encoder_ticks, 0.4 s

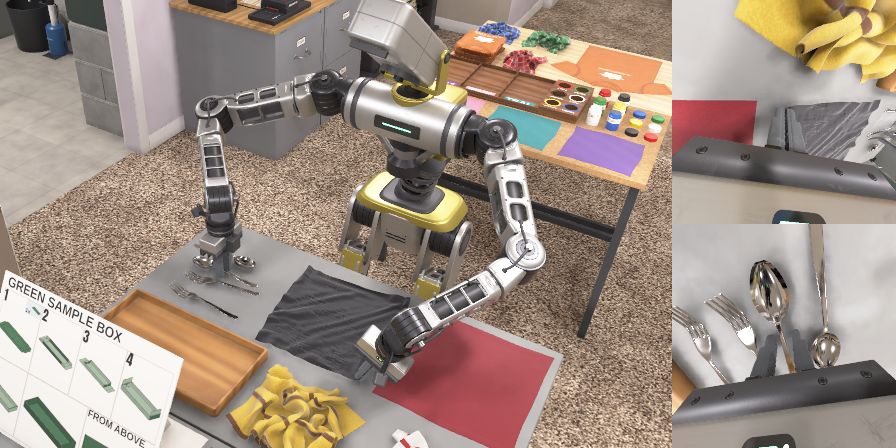R joints 63 59 -82 102 -107 78 -49, 419 -288 835, 0 0 -100, -100 -5 0, 22. L joints 63 35 -72 66 92 -72 23, 536 169 841, -1 -42 -91, -1 -91 42, 2. Torso joints 432. Base. Camera 1433 566 1952, -71 -38 -59, -50 86 5
2763,2718,1116,3204,833,2936,1489,22,2763,2446,1228,2799,3100,1230,2312,2,432,0,0,2048

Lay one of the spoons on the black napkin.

2763,2718,1116,3204,833,2936,1493,0,2763,2446,1228,2799,3100,1231,2311,0,432,0,0,2048
